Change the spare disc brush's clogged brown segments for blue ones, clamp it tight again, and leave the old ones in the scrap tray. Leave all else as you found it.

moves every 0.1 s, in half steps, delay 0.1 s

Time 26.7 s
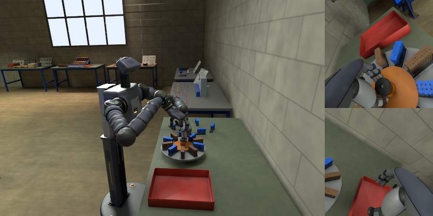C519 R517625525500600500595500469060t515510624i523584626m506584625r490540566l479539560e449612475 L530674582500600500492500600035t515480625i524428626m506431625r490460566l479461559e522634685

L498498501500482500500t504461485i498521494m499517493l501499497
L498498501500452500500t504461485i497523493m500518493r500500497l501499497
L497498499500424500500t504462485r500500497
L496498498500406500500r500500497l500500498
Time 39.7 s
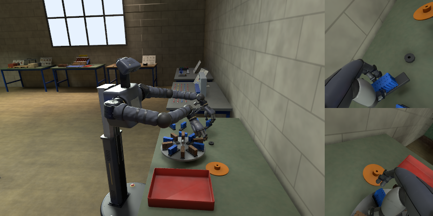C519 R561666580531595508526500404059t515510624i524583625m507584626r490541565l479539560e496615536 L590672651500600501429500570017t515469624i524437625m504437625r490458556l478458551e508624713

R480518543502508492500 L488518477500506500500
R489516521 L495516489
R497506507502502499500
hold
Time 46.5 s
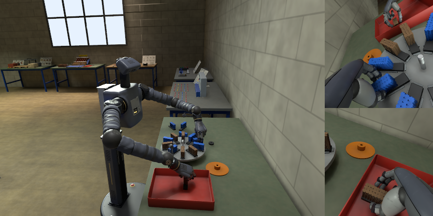C519 R526695504504593537599500489039t515520624i524573625m506573625r490541562l479539556e432612470 L557679589498600498479501598017t514469624i523437625m505437624r490458556l478458551e521637684

R500498500r500500502l500500502 Lt503474490i498514495m501514494
R500482500r500500502l501499502 Lt501491498i499505499m500505499
R503464501l501499503 L498504501t500501500i500499500m499499500
R507450512498496501500r500499501 Lt500502500i500498500m499498500
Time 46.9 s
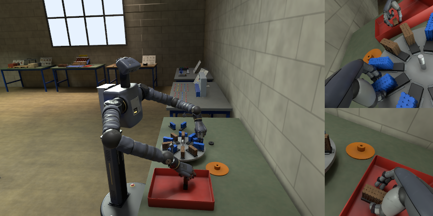C519 R526692504504593537599500489039t515520624i524573625m506574625r490541564l479539558e432611470 L557679588498600498479501598018t514470624i523437625m506437625r490458556l478458551e521637684

R511444526494490501500r500499501 L498498504t500502500i500497500m500497500
R516448542491486501500r500499501 L497472507t500503500i500496500m500496500e505482509
R520454556488482500500 L494446513500504500500t501512500i501488500m500488500r500500503l501502502
R521460565488478500500 L482442539500516500500t501511500m501490500r500501504l500502505
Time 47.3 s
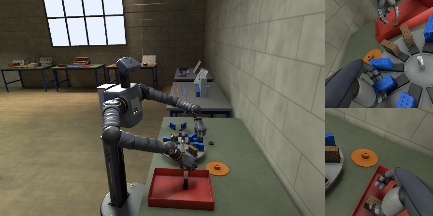C519 R529681510501595533600500496039t515520624i524573625m506574625r490540566l479539560e432607469 L557676589497600499480501598026t514473624i523432625m505432625r490458556l478458551e521635685

R523466568487478501500e547480511 L472454569500526500500t501507500i501493500m501494500r500502507l500501504
R522470571486478499500e554478516 L464474590500534500500i500499500r500500504l500501503
R523472572487476498500 L462490598500538500500r500500503l500500502
R522476571487476498500 L463500600502540499500r500500502
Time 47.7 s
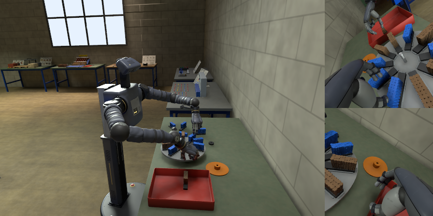C519 R534674526496598522599500515039t515520624i524573625m506574625r490540566l479539560e445603473 L550668607498600499503501600043t515482624i524424625m506424625r490459563l478461556e516629700

R523480568486476497500 L463506600502540499500r500500502l501500502
R522480571485476495500 L462510598500538500500r500500502l501500502
R521482572486478497500 L462516598500538500500
R521482572488478496500 L464522595500538500500r500501501l500500501
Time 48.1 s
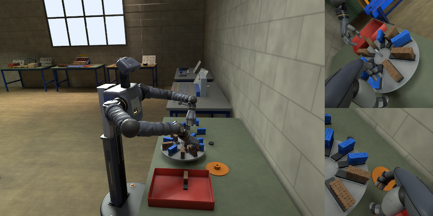C519 R538670540496599511595501532039t515520624i524573625m506574625r490540566l479539560e457600479 L542669628500600500531500595043t515482624i524424625m506424625r490459565l479461559e507626713

R520484570488478496500 L466530589500536500500r500501501l500500501
R519488566490478495500 L471540579500530500500
R517494558490480495500e544488534 L477548566500524500500
R513506541492486495500e533492527 L487552541503514501500
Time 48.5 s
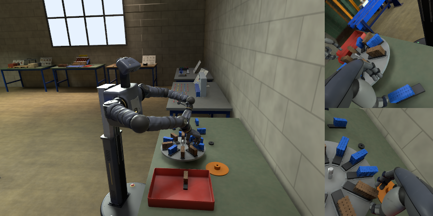C519 R542667554498600502589501546039t515520624i524573625m506574625r490540566l479539560e467598486 L535677644501600499551500586043t515482624i524424625m506424625r490460566l478461559e498622721

R509514523495492496500 L494548518503506501500
R505514509 L498532504
hold
R497500499
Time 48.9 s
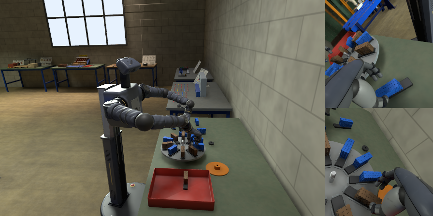C519 R544669557500600500587500550039t515520624i524573625m506574625r490540566l479539560e470598489 L535684647500600500553500585043t515482624i524424625m506424625r490460566l479461559e498624721

hold
R498502501t500498500i500503500m500503500 L500502500e502496499
R500516500 L501516497e503498498
R499532498t500498500 L500532496500498500500
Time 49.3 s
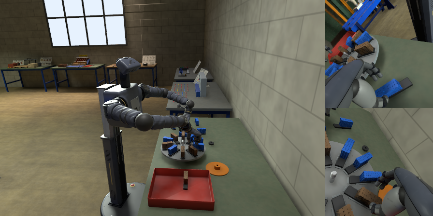C519 R544670557500600500587500550041t515519624i524575625m506575625r490540566l479539560e470598489 L535685647500600500553500585043t515482624i524424625m506424625r490460566l479461559e498624721

R499540498 L498542497
R500538500 L499542498
R498532501 L499532498
R497520499 L499522498
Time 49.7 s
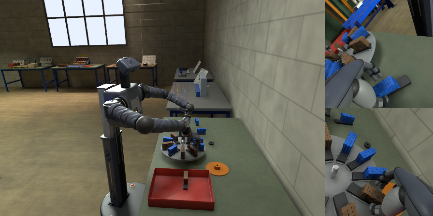C519 R544678557500600500587500550044t515518624i524576625m506576625r490540566l479539560e471603489 L535694646500600500553500585043t515482624i524424625m506424625r490460566l479461559e498627720

R497510499
hold
R500500500
hold
Rt500505500i500496500m500496500 Lt500496500i500503500m501504500
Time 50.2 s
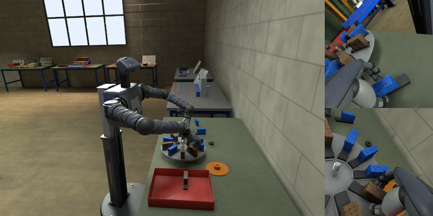C519 R543680557500600500587500549044t515518624i524576625m506576625r490540566l479539560e471604489 L535695646500600500553500585043t515482624i524424625m506424625r490460566l479461559e498628720

Rt500512500i500488500m500488500 Lt500488500i500511500m501511500
Rt500512500i500488500m500488500 L500500500i500511500m500511500
Rt500511500i500488500m500488500 Lt500490500i500511500m500512500
Rt501503499i499497499m500498499 Lt500492500i500504500m500505500
